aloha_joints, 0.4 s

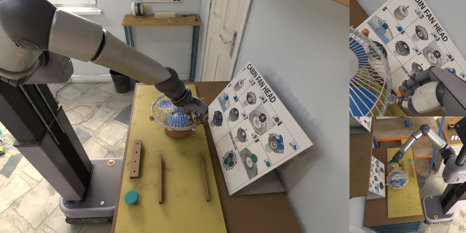R joints 134 32 18 98 88 21 -118, 583 -204 167, 0 0 -100, 100 2 0, 7, tips 13 29 105, 20 49 106, 5 48 105, -8 35 49. Torso joints 846. Base. Camera 484 -657 630, 4 72 -69, 100 -5 1
[2.340, 0.556, 0.313, 1.703, 1.532, 0.365, -2.065, 0.09, 0.013, 0.029, 0.105, 0.020, 0.049, 0.106, 0.005, 0.048, 0.105, -0.008, 0.035, 0.049, 0.846, 0.000, 0.000, 0.000]

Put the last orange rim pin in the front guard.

[2.330, 0.554, 0.312, 1.701, 1.521, 0.357, -2.059, 0.00, 0.013, 0.034, 0.104, 0.019, 0.045, 0.105, 0.005, 0.046, 0.105, -0.008, 0.035, 0.050, 0.846, 0.000, 0.000, 0.000]
